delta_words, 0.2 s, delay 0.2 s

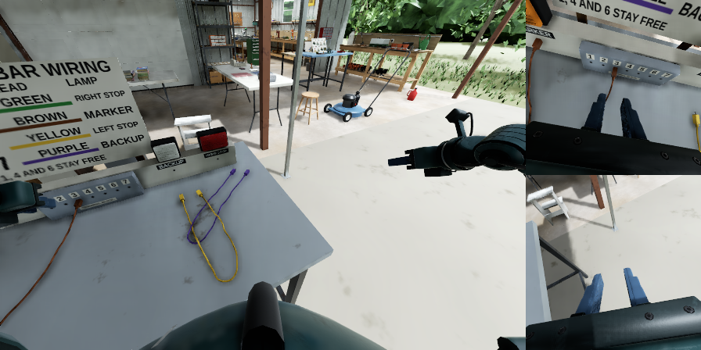R 391 296 413, -10 67 74, 99 0 14, 34. L -525 323 274, -29 77 57, 89 0 45, 25. Base. Head 0 40. Camera 472, 0 64 77, 100 0 0

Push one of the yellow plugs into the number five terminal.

R right 0 L down 1 tipaway 0 B502496493
